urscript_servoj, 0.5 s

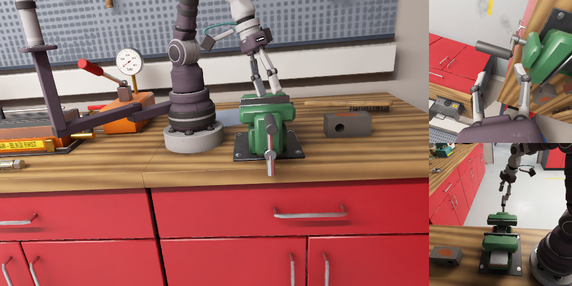R joints -8 14 -24 102 -21 46 -70, 299 -19 1070, 30 8 -95, -92 29 -26, 46. Camera 716 -488 1201, -74 57 -36, 64 76 -9
servoj([-0.1469, 0.2505, -0.4170, 1.7888, -0.3700, 0.8101, -1.2202])
rq_move(127)

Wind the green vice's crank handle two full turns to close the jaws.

servoj([0.2583, 0.6272, -0.4563, 1.5195, -0.9797, 0.6397, -2.1167])
